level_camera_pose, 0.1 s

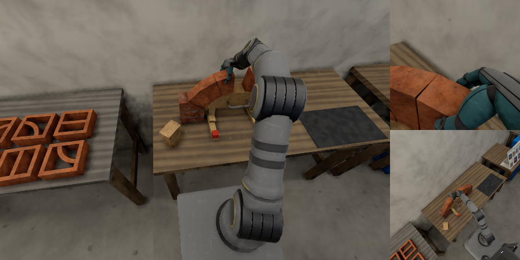R 134 501 643, -20 98 -2, -16 -1 99, 52, tips 12 8 104, 18 72 105, 3 73 106. Base. Head -8 55. Camera 772, 0 82 57, 100 0 0
R534625411480598498484499599052t500500500i500500500m500500500 B500500500 E500500

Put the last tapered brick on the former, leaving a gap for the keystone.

R533626410480598498484499599037t501518497i500489499m500493499
